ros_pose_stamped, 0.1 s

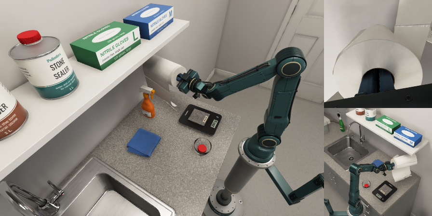R 334 -382 281, 47 -88 -11, 77 46 -44, 7. Camera 546 331 819, -13 -67 -73, -97 23 -4
pose: {position: {x: 0.3340, y: -0.3817, z: 0.2810}, orientation: {x: 0.226, y: 0.710, z: -0.466, w: 0.478}}
gripper: {position: 0.0070}

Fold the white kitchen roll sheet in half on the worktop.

pose: {position: {x: 0.3444, y: -0.3753, z: 0.2660}, orientation: {x: 0.225, y: 0.708, z: -0.466, w: 0.480}}
gripper: {position: 0.0260}
